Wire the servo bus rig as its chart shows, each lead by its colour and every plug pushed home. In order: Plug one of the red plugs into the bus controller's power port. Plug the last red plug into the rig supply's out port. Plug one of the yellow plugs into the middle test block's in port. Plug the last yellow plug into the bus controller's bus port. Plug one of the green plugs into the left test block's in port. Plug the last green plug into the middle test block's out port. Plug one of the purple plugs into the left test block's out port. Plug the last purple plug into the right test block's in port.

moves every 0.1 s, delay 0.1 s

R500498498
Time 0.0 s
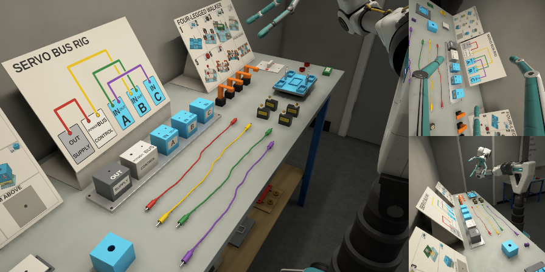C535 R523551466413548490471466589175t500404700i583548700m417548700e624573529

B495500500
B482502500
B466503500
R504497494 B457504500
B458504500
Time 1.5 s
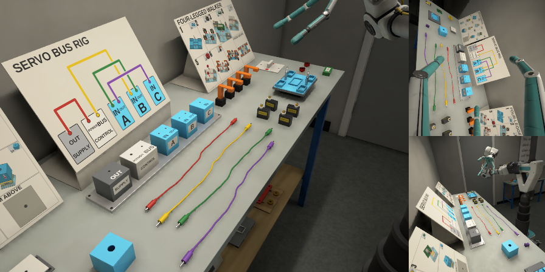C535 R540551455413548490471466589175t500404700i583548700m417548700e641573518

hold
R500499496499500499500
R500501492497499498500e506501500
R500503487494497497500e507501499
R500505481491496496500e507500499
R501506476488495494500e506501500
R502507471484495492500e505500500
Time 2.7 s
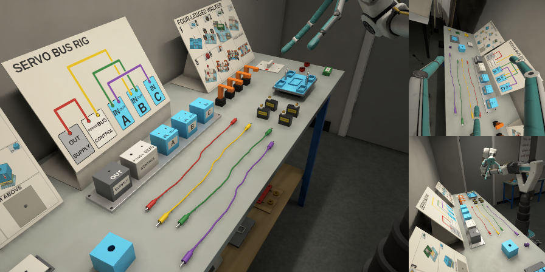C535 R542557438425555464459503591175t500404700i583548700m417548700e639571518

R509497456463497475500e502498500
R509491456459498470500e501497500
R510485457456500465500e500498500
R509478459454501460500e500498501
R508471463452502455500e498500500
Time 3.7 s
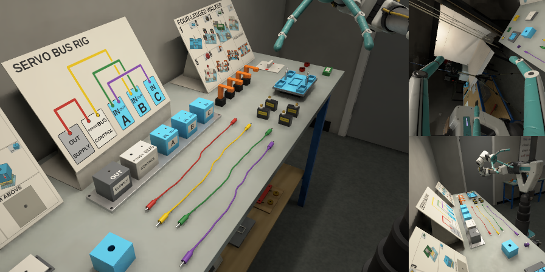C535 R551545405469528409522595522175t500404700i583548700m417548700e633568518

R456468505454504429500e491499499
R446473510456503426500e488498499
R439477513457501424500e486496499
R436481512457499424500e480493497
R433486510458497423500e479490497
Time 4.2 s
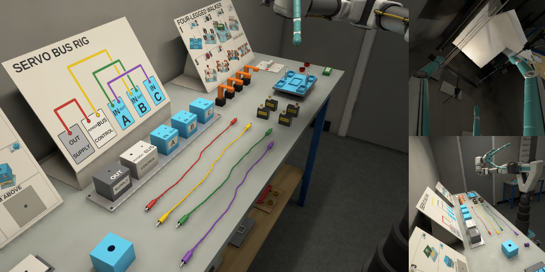C535 R535528405473489404594519471175t500404700i583548700m417548700e626567518

R432494506459495423500e477487496
R431504504460494422500e475485495
R430515502460494422500e475483494
R432526499461495422500e477481494
R436534496462496422500e475478492
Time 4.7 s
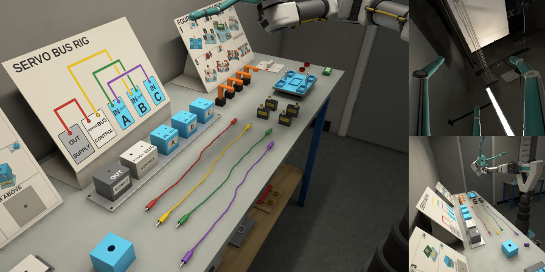C535 R507523409457473414554416499175t500404700i583548700m417548700e615561516

R442538491464497423500e476472491
R448540487465498424500e475468489
R456541483467500427500e474467487
R464543480468502429500
R473544479470504431500
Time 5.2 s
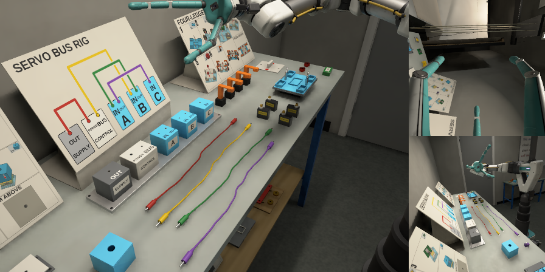C535 R480538408439488422455424547175t500404700i583548700m417548700e604550512

R481546480472506433500
R489545481475508436500
R496545482477510439500
R502544483479512442500e487436476
R507541485481514445500e490431474
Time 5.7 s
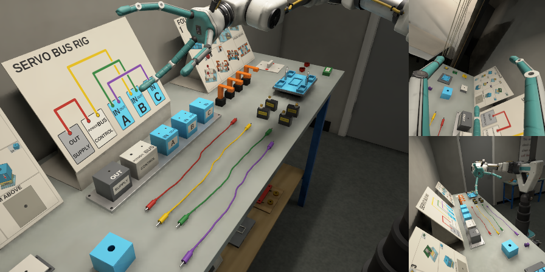C535 R469560403435518426426509567175t500404700i583548700m417548700e594544506

R511537488484516448500e492437474
R515535490486516451500e494461480
R516531492487516455500
R518527493489516460500
R519522493490515464500
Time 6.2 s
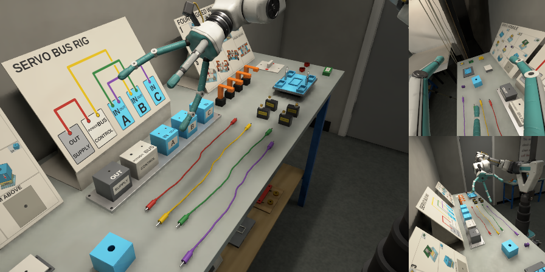C535 R473579399443544430469567568175t500404700i583548700m417548700e590522497

R518519494492514468500
R517516495493513471500e496485488
R515513496495511475500
R513509496496510480500
R511507496497508484500
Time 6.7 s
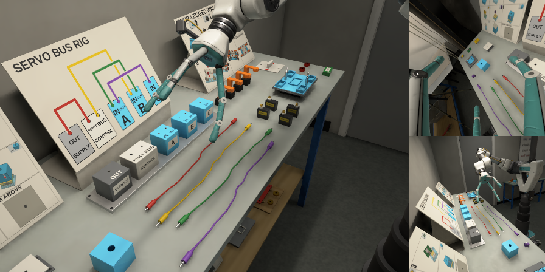C535 R482589398453559434516579559175t500404700i583548700m417548700e589513491

R508505498498506488500
R506503498499504492500
hold
R502500498500501498500
hold
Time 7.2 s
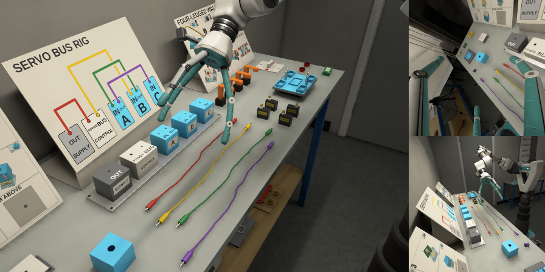C535 R485592397458564436533577555175t500404700i583548700m417548700e588510488

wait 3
R501498497
hold
R501498497
hold
hold
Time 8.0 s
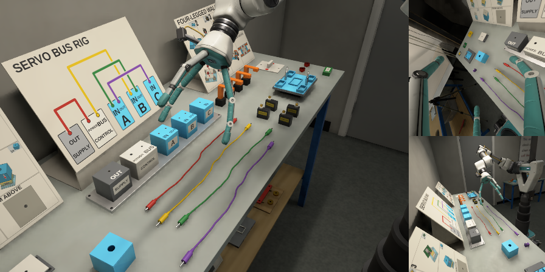C535 R486592397458564436534577554175t500404700i583548700m417548700e588510488

R499504499t500504500i497498500m503498500
R497510499t500509500i492495500m508495500
R493519501t500512500i490494500m510494500
R490524503t500511500i490495500m510495500
R488528505t500511500i490495500m510495500
R487530505t500511500i490495500m510495500
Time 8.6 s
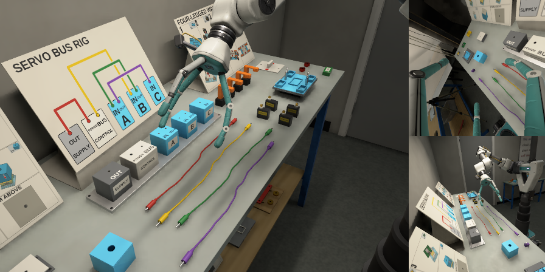C535 R484597398459564436534577554154t500417700i572542700m428542700e586513488

R487530505t500511500i491494500m509494500
R486530505t500511500i491494500m509494500
R487531505500499501500t500511500i491494500m509494500e487527503
R487531505t500511500i490495500m510495500e487527502
R488531504t500511500i490495500m510495500e486528501
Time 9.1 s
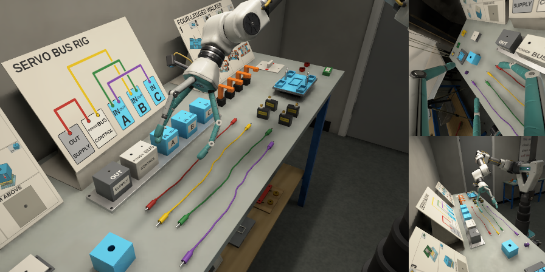C535 R478609400459564435534577554118t500435700i557533700m443533700e580522489

R488531503t500511500i490494500m510494500e488529502
R489531502t500512500i490494500m510494500
R489532500t500512500i490494500m510494500
R489531499t500512500i490494500m510494500
R490531498t500512500i490494500m510494500
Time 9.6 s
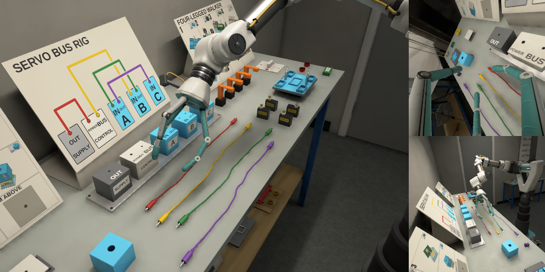C535 R473622402459564435533577554081t500454700i541524700m459524700e575533489

R490529497t500512500i489494500m511494500
R491527497t500513500i489494500m511494500
R493525495t500512500i489494500m511494500
R495522495t500506500i491495500m509495500
R497517495t500504500i495497500m505497500
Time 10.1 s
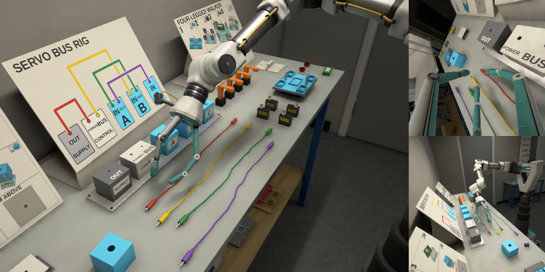C535 R469634402459564435533577554042t500475700i525514700m475514700e570543487

R498512496t500504499i496498499m504498499
R499507497t500501500i499499500m501499500
hold
hold
hold
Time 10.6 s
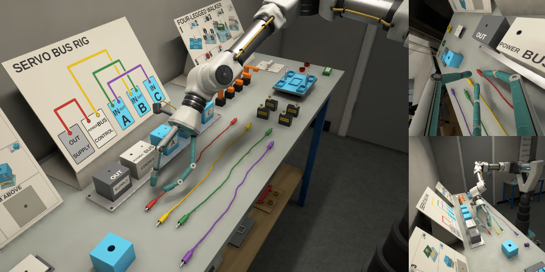C535 R468640401459564435533577554030t500479700i519511700m481511700e568546486

hold
R498501495
R496504492
R494509488
R492512486
R493514488
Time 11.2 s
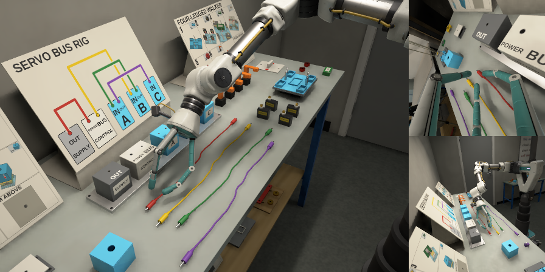C535 R467641399459564435533577554031t500478700i519511700m481511700e567548484

R495513491
R498512495501501500500
R500510496
R501509497
R501508498
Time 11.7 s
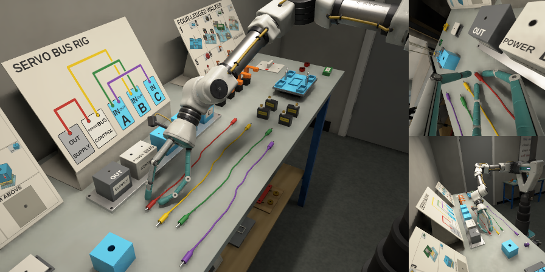C535 R465647396459564436534577555031t500478700i519511700m481511700e564551481

R501507499
R501506499i500501500
R501505499m500503500
R501504499500500499500i500504501
Ri500505501m500506501
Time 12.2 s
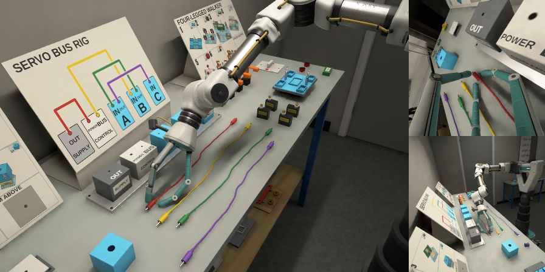C535 R465649396458564436534577555028t500478700i518507699m481507699e563552481

Ri501506501m500507501
Ri501507501m500508501
Ri501508502
Rt500486500i479492493m521492493
hold
Ri486493494m514492495
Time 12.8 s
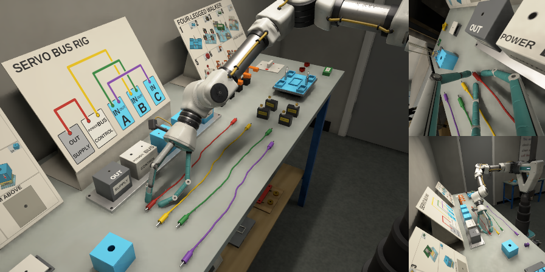C535 R465649396458564436534577554025t500475700i515506698m485507698e563553481

Ri492500498m508499498
hold
hold
hold
Ri492499497
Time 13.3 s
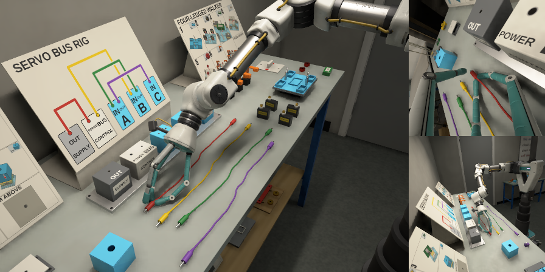C535 R465650396459564436534577555022t500464700i508503696m492502696e563553481

hold
hold
hold
hold
Re504516507
Re509528513
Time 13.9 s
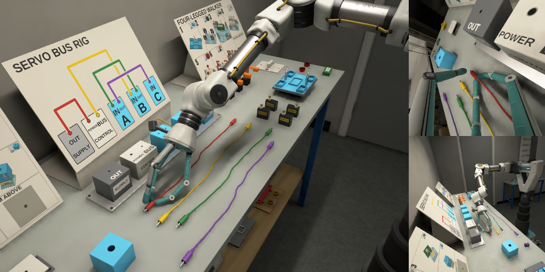C535 R465650396459564436534577555022t500464700i507503696m492502696e563553481

R501500498e511537515
Re515544516
Re516549514
Re517554511
Re518557507
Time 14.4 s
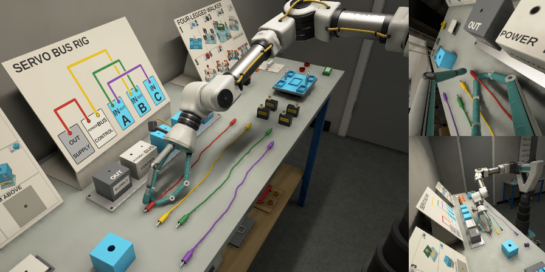C535 R465650395459565436534576555022t500464700i507503696m492502696e567565486

R500499499e518559502
Re517560497
Re516559492
Re516558487
Re515557481
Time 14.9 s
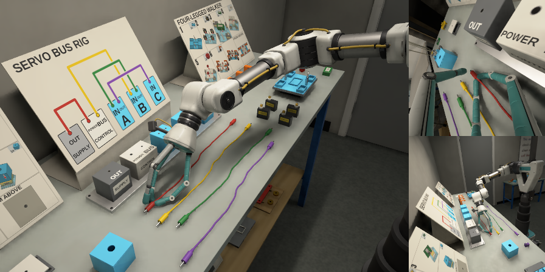C535 R465650395459565436534576555022t500464700i507503696m492502696e574588487

Re514556476
Re513554471
R500500500e511552466
Re510549460
Re508546455
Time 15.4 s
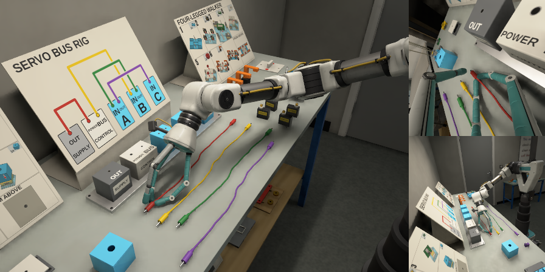C535 R465650395459564435534577555022t500464700i507503696m492502696e579611477

Re507542451
Re505538447
Re503533443
R501497499e500526444
R501485500e496513461
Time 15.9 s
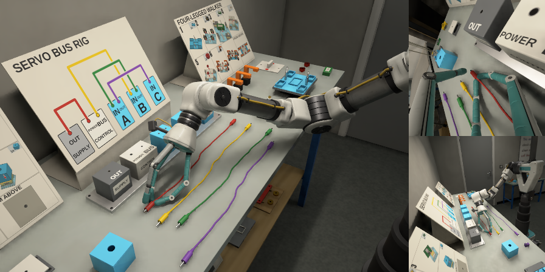C535 R465650396459564435534577554022t500464700i507503696m492502696e582628457

R502471500502499502500
R503459501508496508500
R503454502515491515500
R504458503521487520500
R503465503524485522500
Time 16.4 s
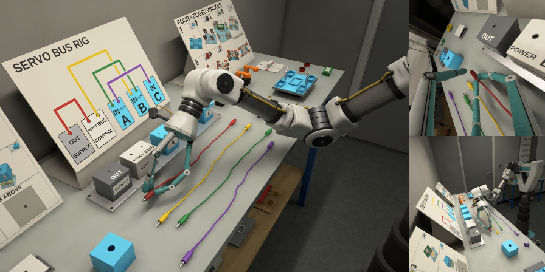C535 R465639397456565438527575561022t500464700i507503696m492502696e580629449

R503471504525484522500
R502474504525484521500
R501475505526483520500
R501477506527483519500
R501479507528483518500
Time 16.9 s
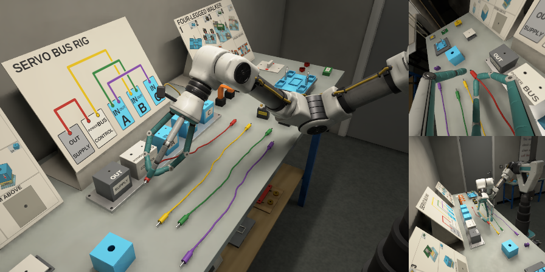C535 R465626400448570452491552585022t500464700i507503696m492502696e577624457

R500481509528483517500
R500482510529482516500e494476524
R498483511529482515500e493474524
R497484511530482514500
R495486511530482513500
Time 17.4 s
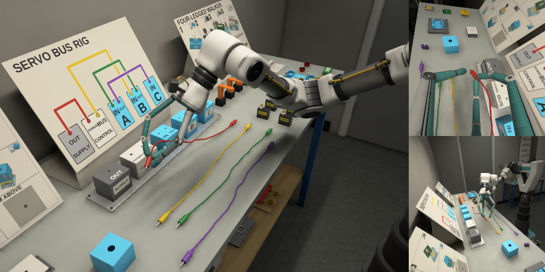C535 R464618404441573467461510592022t500464700i507503696m492502696e574615466

R494488512531482511500
R493490513531482510500
R493492513531482509500
R492495513532481508500
R491497513532482507500
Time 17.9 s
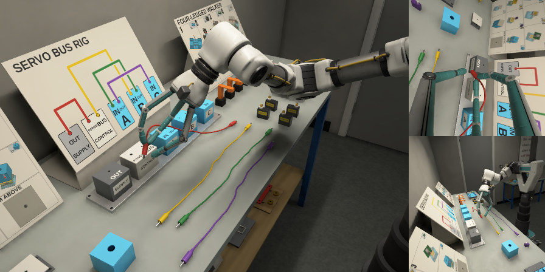C535 R461613410435574483441465573022t500464700i507503696m492502696e571604472

R489499513533482505500
R487501512533482504500e491471508
R484503512532483503500e490472506
R480510515529485502500e492478504
R477516517524488501500e494486501
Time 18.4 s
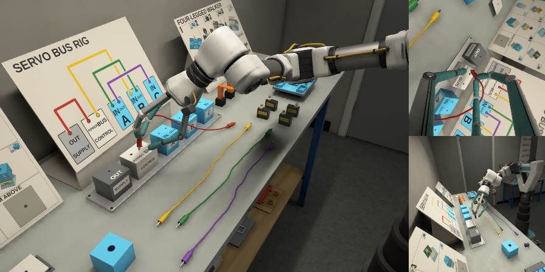C535 R456613416432573500431436533022t500464700i507503696m492502696e567593476

R480518514515492500500e497494499
R486514509e500499500
R494508504
hold
R500501500
